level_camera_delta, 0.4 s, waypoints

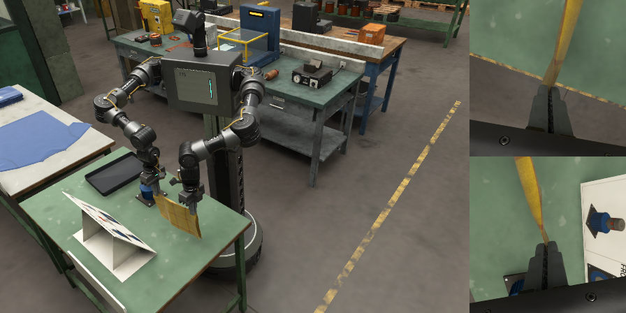R -399 1041 1140, 1 100 -10, -57 -7 -81, 3. L -221 1041 1015, -5 99 -9, 57 10 81, 3. Base. Camera 1289, -3 60 80, 100 4 0

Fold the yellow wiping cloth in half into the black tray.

R503499500500500500501 L502500500500500500501 B500500565
